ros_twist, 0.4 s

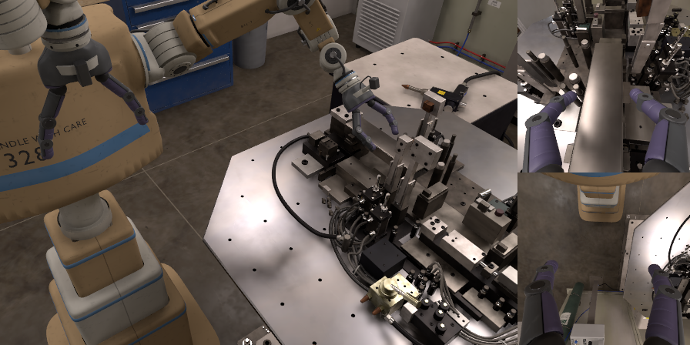R 281 41 387, 0 0 -100, 0 100 0, 126, tips 0 -74 146, 0 74 147. L 326 690 118, 79 10 -61, 12 -99 -1, 76, tips 0 46 146, 0 -47 146. Camera 854 -59 792, -60 42 -68, 57 82 0

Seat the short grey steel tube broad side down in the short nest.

right_twist: {linear: {x: 0.000, y: -0.001, z: 0.000}, angular: {x: 0.00, y: 0.00, z: 0.00}}
right_gripper: {position: 0.126}
right_thumb: {thumb_x: 0.000, thumb_y: 0.000, thumb_z: 0.000}
right_index: {index_x: 0.000, index_y: 0.000, index_z: 0.000}
left_twist: {linear: {x: -0.056, y: -0.079, z: 0.155}, angular: {x: -0.01, y: 0.01, z: 0.24}}
left_gripper: {position: 0.075}
left_thumb: {thumb_x: 0.000, thumb_y: 0.000, thumb_z: 0.000}
left_index: {index_x: 0.000, index_y: 0.000, index_z: 0.000}
